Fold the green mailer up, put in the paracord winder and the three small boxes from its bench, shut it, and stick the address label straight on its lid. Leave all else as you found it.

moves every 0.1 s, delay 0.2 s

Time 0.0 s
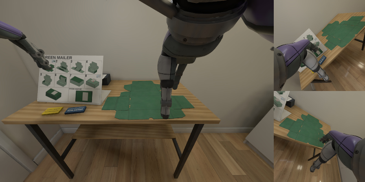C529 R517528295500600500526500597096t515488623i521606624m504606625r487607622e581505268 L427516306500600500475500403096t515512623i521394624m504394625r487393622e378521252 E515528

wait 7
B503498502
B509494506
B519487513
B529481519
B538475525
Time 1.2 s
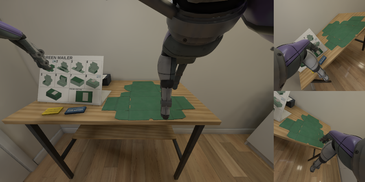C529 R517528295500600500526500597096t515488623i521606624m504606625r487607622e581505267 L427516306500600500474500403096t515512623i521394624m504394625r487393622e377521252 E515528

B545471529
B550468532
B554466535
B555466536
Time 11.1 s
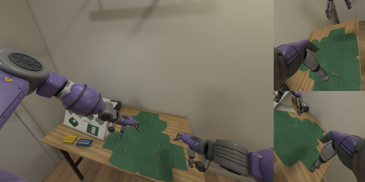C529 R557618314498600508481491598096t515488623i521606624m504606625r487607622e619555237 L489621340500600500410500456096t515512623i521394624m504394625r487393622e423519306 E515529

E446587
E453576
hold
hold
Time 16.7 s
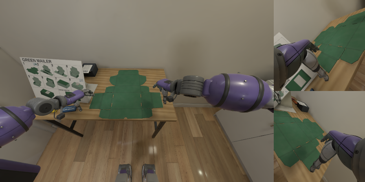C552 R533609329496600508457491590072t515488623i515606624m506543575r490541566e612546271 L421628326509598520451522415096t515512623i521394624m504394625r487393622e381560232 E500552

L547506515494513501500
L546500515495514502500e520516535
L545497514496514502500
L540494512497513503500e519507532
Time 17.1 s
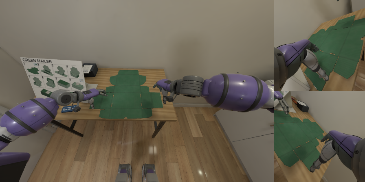C552 R533609329496600508457491590072t515488623i515606624m506543575r490541566e612547271 L439633332511599509439513422096t515512623i521394624m504394625r487393622e389572245 E500552

L537492511498512504500
L533491510499512504500
L528492508499511504500e515499525
L522491507499509504500
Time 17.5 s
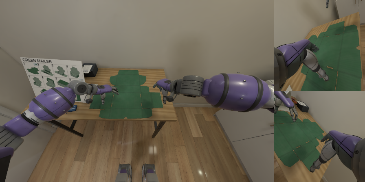C552 R533609329496600508457491590072t515488623i515606624m506543575r490541566e612547271 L456631337507600502424507435096t515512623i521394624m504394625r487393622e397576259 E500552

L518492505500507503500
L513494503500505502500
L508497502500503502500
hold
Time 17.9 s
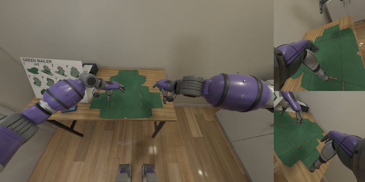C552 R533609329496600508457491590072t515488623i515606624m506543575r490541566e612547271 L466628340502600500416501446096t515512623i521394624m504394625r487393622e403575268 E500552

L501500500
hold
hold
R499508487503498501500t500505501i500495501 L499505503500502500500t500495501i500505501m500506500r500506500
R497515474505496503500t500511502i500490502 L499511505500504500500t500489501i500511501m500511500r500511500
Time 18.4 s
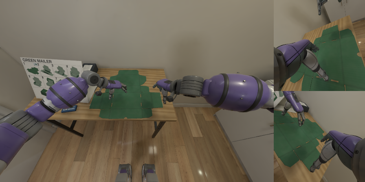C552 R533609329496600508457491590072t515488623i515606624m506543575r490541566e612547271 L468627341500600500414500448096t515512623i521394624m504394625r487393622e405575269 E500552

R497519467506495504500t500512501i500488501 L499514505500505500500t500489501i500512501m500512500r500512500
R497519468506495504500t500511499i500487495 L498514506500505500500t500488500i500512500m500512500r500512500
R497520468506495504500t500510494i500489491 L498514506500505500500t500488500i500511500m500512500r500512500
R496520468506495504500t500511487i501489484 L498514506500505500500t500488500i500511500m500512500r500512500
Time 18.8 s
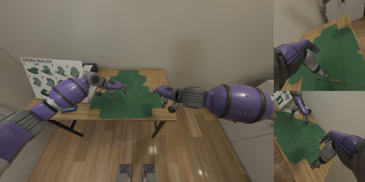C552 R532614321492599513453485587057t515498625i515595626m506543575r490541566e615550265 L467631342500600500412500452082t515502624i521405626m504404625r488404622e406576271 E500552

R496520467507495504500t501511484i500494490 L498514506500505500500t500494500i500502500m500502500r500506500
R496520468507495504500t500504491i500497493 L498514506500505500500t501480498i500510499m500505499r500504500
R496520469506495504500t499501497i499500500e502511481 L498514506500505500500t500498500i500502500m500503500
R496519470506496503500t499505499i500495499m500500499r500500499 L498514506500504500500t500489498i500509499m500507499
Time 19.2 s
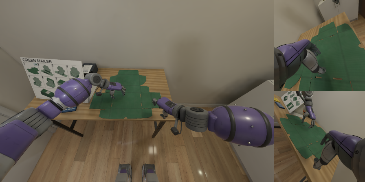C552 R530622308486597521448474582034t516513613i516580611m506543575r490541566e617556255 L466636345500600500409500459057t515489624i521417626m504417625r488418622e410577273 E500552

R497513480504497502500t500501498i500498498m499500500r500499500 L499512504500503500500t499507500i500498500m500501500
R497508490t500503500i500496499m500500499r500500499 L499508502
R498505496t501511497i502489495m500500497r500500497 L499508500m500498501
R498504497t501500498i500501499m501500500r500500501 L500508500
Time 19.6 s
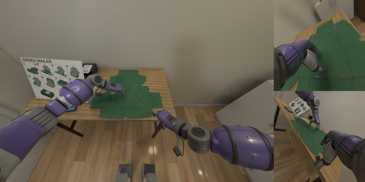C552 R528629296480594528445466576028t515517608i516576609m506543574r490540566e618560248 L466642347500600499407500464041t515479623i521424625m504422625r488419622e414579275 E500552

R499503496m500500501r500500501 L501508500
R499503496t500494500 L500507500
R499503497
L499504499
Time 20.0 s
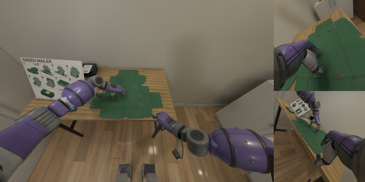C552 R528631295480594528445465576025t516519606i516575607m507543573r490540566e617561247 L466645347500600499406500465051t515486624i521420625m504420625r488419622e416580275 E500552

hold
Lt501501501i500499500m500499500
R500499501 L500504499
L505504497m500498501
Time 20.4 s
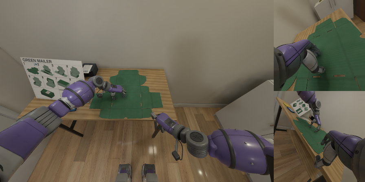C552 R527632294480594528445466576028t516517607i516577607m506544574r490540566e617562247 L466645347501600500406501465051t515486624i521420625m504421625r488419622e416580276 E500552

L511504494
L516504492e500502498
L518504492
L517504492t503498500i500500501
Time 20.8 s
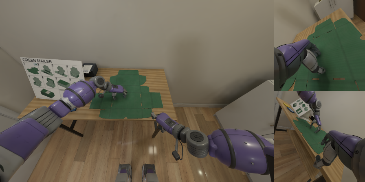C552 R528632294480594528445466576028t516517607i516577607m506544574r490540566e617562247 L469645346500600500406500465054t513489625i521420625m504421625r488419622e416580275 E500552

L518504492t502493500i500503500m500499500
L518504492t502489499i500505500m500501500
L518503492t501489499
L518503492t501492499i501500500
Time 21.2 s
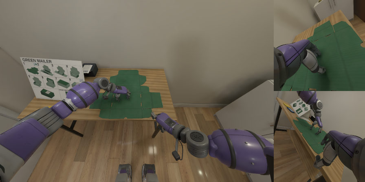C552 R527631294480594528445466576028t516517607i516577607m506544574r490540566e617562247 L475645344500600500407500464051t514488625i521423625m504421625r488419622e417581275 E500552

L518503493t501498500i500497500m500499500
L517503493t500502500i500496500
L516503493t501503500i500496500
L511503494m500498500
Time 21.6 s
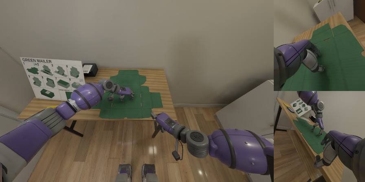C552 R527631294480594528445466576028t516517607i516577607m506544574r490540566e617562247 L482645341500600500407500465042t514481624i521425625m504422625r488419622e419582275 E500552

Lt501501501i500497501
hold
L500503499t501501500
R499501501 L499503499
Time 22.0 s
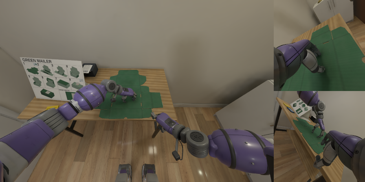C552 R527631294480594528445466576028t516517607i516577607m506544574r490540566e617562247 L486645340500600500406500465047t514484624i521423625m504421625r488419622e421583275 E500552

R492505507498502499500 L495501501
R485509514497504498500 L489499503
R480512517496505497500 L486497506500499500500t500502501i500498500
R481512517496506497500e479518524 L486495507
R481511517496506497500 L487494506t500501500
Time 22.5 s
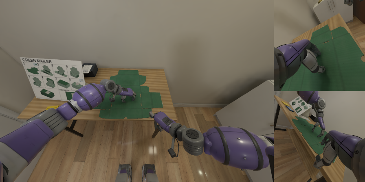C552 R524633297482595526446468578028t516517607i516577607m506544574r490540566e614565250 L484645340500600500406500465049t515485624i521421626m504420625r488419622e419582275 E500552

R481511518496506497500 L486495506
R476513516495507497500 L480499507
R473514515494508497500 L474500510
R471514515493509497500 L471501510
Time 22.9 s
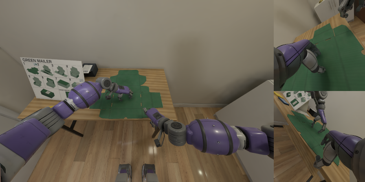C552 R517639304488597522452475584028t516517607i516577607m506544574r490540566e605573260 L478643343501600500407500464051t515487624i521420626m504420625r488419622e417581275 E500552

R472513515494509497500 L471501510
R481510511496506498500e474511514 L481504506
R490507506 L492506503
R496505503 L499507500
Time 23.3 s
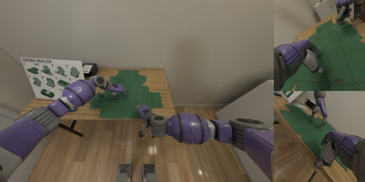C552 R506644310494599514462485591028t516517607i516577607m506544574r490540566e591582268 L467643347501600499407500464052t515487624i521420626m504420625r488419622e415579275 E500552

R497505502 L499507500
R497503501
hold
hold
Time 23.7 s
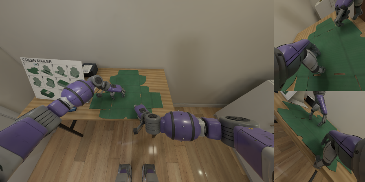C552 R502647312495599513464486592028t516517607i516577607m506544574r490540566e586583270 L465645348501600500407501464052t515487624i521420626m504420625r488419622e415579276 E500552

hold
R508501502500503500500
R516501503500505500500
R520501503500506500500 Lt500500501
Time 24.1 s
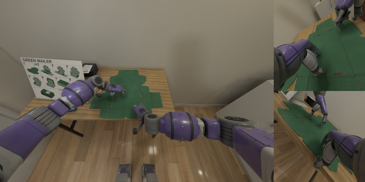C552 R502647312495599513464486592028t516517607i516577607m506544574r490540566e586584270 L465645348501600500407501464052t515487624i521420625m504420625r488419622e416579276 E500552

R519501503500506500500
R512502503
R504504501
R500505500e499500502
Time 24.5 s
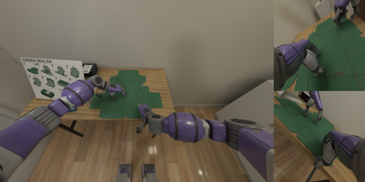C552 R509648313496599513471486595028t516517607i516577607m506544574r490540566e590583267 L465645348501600500407500464051t515487625i521420626m504420625r488419622e416579276 E500552

R500504500
R500502501
Lt499501500
hold
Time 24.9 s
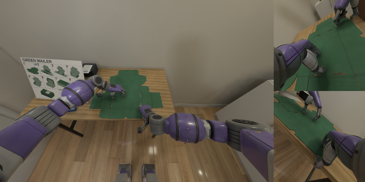C552 R510649313496599513472486595028t516517607i516577607m506544574r490540566e590583267 L465645348500600499407500464051t516486625i521420626m504420625r488419622e416579276 E500552

hold
R500502501 Lt499501499
R500503501
R500504501
Li501500500
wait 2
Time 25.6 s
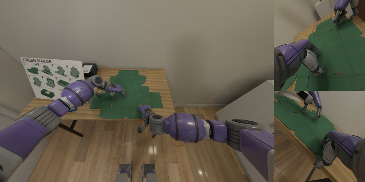C552 R510649313496599513472486595028t516517607i516577607m506544574r490540566e590583267 L465645348501600500407501464052t515487624i521419625m504420625r488419622e416579276 E500552

R500503502 Li501501500
R500503504 Lt499500501
R500503505
R501503505
R501502505 Li499500500
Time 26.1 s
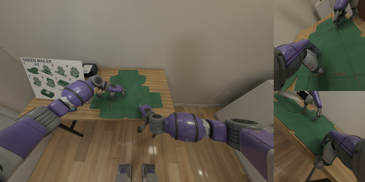C552 R510649314496599513472487595029t516517607i516577607m506544574r490540566e590583268 L465645348501600500407501464052t515487624i522420625m504420625r488419622e416579276 E500552

R501502505 Lt499501500
hold
R500502503
Li500499500
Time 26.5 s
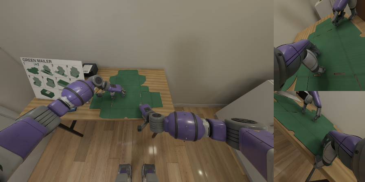C552 R510649315496599513472487595029t516516607i516577607m506544574r490540566e590582268 L465645348500600500407500464051t515487625i521420625m504420625r488419622e416579276 E500552

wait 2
R500500502 L500504499
R500498502
R500496502
R500494502
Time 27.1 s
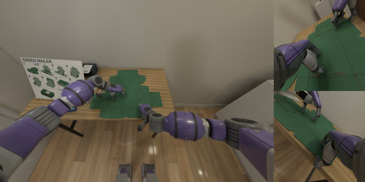C552 R510649315496599513472487595029t516516607i516577607m506544574r490540566e589582268 L465645348500600500407500464052t514487624i521420625m504420625r488419622e416579276 E500552

R500494502t499501500 Lt501500500
R500494501
R500493502
R500492502t501500500
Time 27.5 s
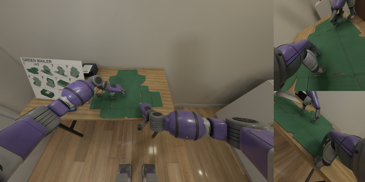C552 R510647316496599513472486595029t516517607i516577607m506544574r490540566e590582269 L465645348500600500407500464052t514487624i521420625m504420625r488419622e416579276 E500552

R500492503
R500493503
hold
R500498501
